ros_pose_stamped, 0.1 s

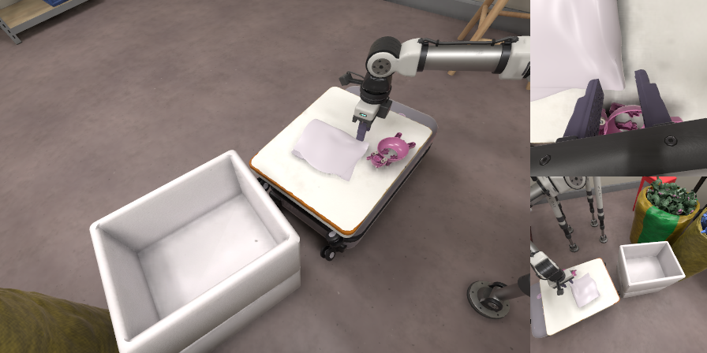R 618 -242 301, -1 2 -100, 17 -99 -3, 34. Camera 405 296 897, 45 -35 -82, -73 -68 -11
pose: {position: {x: 0.6183, y: -0.2421, z: 0.3008}, orientation: {x: -0.996, y: -0.084, z: 0.002, w: 0.013}}
gripper: {position: 0.0335}

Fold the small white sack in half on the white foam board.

pose: {position: {x: 0.6243, y: -0.2431, z: 0.3158}, orientation: {x: -0.996, y: -0.084, z: 0.002, w: 0.013}}
